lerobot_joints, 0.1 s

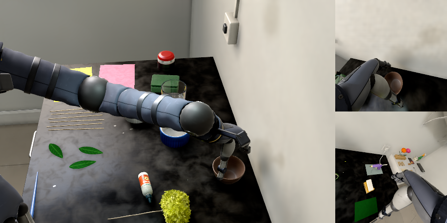R joints 107 9 -77 80 -111 96 -113, 583 34 1100, 0 0 -100, 100 0 0, 96, tips 15 -12 123, 21 106 124, 4 106 125, -13 107 122, -28 104 102. L joints 52 40 -24 62 9 -93 84, 637 559 835, 18 0 -98, -2 -100 0, 96, tips 15 12 123, 21 -106 124, 4 -106 125, -13 -107 122, -28 -104 102. Torso joints 596. Camera 920 -56 1569, -48 59 -65, 78 63 0
{"right_j1.pos": 106.7, "right_j2.pos": 9.4, "right_j3.pos": -76.9, "right_j4.pos": 80.1, "right_j5.pos": -111.4, "right_j6.pos": 95.5, "right_j7.pos": -112.6, "right_grip.pos": 100, "right_thumb_x.pos": 14.9, "right_thumb_y.pos": -12.0, "right_thumb_z.pos": 123.1, "right_index_x.pos": 21.1, "right_index_y.pos": 105.6, "right_index_z.pos": 124.2, "right_middle_x.pos": 3.9, "right_middle_y.pos": 106.3, "right_middle_z.pos": 125.3, "right_ring_x.pos": -12.6, "right_ring_y.pos": 106.7, "right_ring_z.pos": 121.6, "right_little_x.pos": -28.2, "right_little_y.pos": 104.3, "right_little_z.pos": 102.2, "left_j1.pos": 52.1, "left_j2.pos": 40.2, "left_j3.pos": -24.1, "left_j4.pos": 61.9, "left_j5.pos": 8.6, "left_j6.pos": -92.8, "left_j7.pos": 84.2, "left_grip.pos": 100, "left_thumb_x.pos": 15.0, "left_thumb_y.pos": 12.0, "left_thumb_z.pos": 123.1, "left_index_x.pos": 21.1, "left_index_y.pos": -105.7, "left_index_z.pos": 124.2, "left_middle_x.pos": 4.0, "left_middle_y.pos": -106.2, "left_middle_z.pos": 125.3, "left_ring_x.pos": -12.5, "left_ring_y.pos": -106.9, "left_ring_z.pos": 121.5, "left_little_x.pos": -28.2, "left_little_y.pos": -104.4, "left_little_z.pos": 102.2, "t1.pos": 596.2}

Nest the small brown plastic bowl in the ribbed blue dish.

{"right_j1.pos": 106.7, "right_j2.pos": 9.4, "right_j3.pos": -76.9, "right_j4.pos": 80.1, "right_j5.pos": -111.4, "right_j6.pos": 95.5, "right_j7.pos": -112.6, "right_grip.pos": 100, "right_thumb_x.pos": 14.9, "right_thumb_y.pos": -12.0, "right_thumb_z.pos": 123.1, "right_index_x.pos": 21.1, "right_index_y.pos": 105.6, "right_index_z.pos": 124.3, "right_middle_x.pos": 3.9, "right_middle_y.pos": 106.3, "right_middle_z.pos": 125.3, "right_ring_x.pos": -12.6, "right_ring_y.pos": 106.7, "right_ring_z.pos": 121.6, "right_little_x.pos": -28.2, "right_little_y.pos": 104.3, "right_little_z.pos": 102.2, "left_j1.pos": 48.9, "left_j2.pos": 41.4, "left_j3.pos": -23.0, "left_j4.pos": 62.6, "left_j5.pos": 9.3, "left_j6.pos": -90.7, "left_j7.pos": 84.7, "left_grip.pos": 100, "left_thumb_x.pos": 15.0, "left_thumb_y.pos": 12.0, "left_thumb_z.pos": 123.1, "left_index_x.pos": 21.1, "left_index_y.pos": -105.7, "left_index_z.pos": 124.2, "left_middle_x.pos": 4.0, "left_middle_y.pos": -106.2, "left_middle_z.pos": 125.3, "left_ring_x.pos": -12.6, "left_ring_y.pos": -106.9, "left_ring_z.pos": 121.5, "left_little_x.pos": -28.2, "left_little_y.pos": -104.4, "left_little_z.pos": 102.2, "t1.pos": 596.2}
